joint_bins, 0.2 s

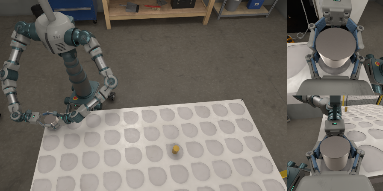R joints 62 13 -76 53 -31 59 -102, 546 101 69, -18 97 -16, 98 18 0, 77. L joints 52 42 -67 82 127 -43 100, 549 88 31, 16 -90 -41, -98 -18 1, 77. Torso joints 305. Base. Camera 986 807 1167, -57 -10 -82, -19 98 1

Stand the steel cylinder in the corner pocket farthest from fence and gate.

126 126 129 123 128 130 125 159 126 126 129 124 129 127 124 159 128 128 128 128
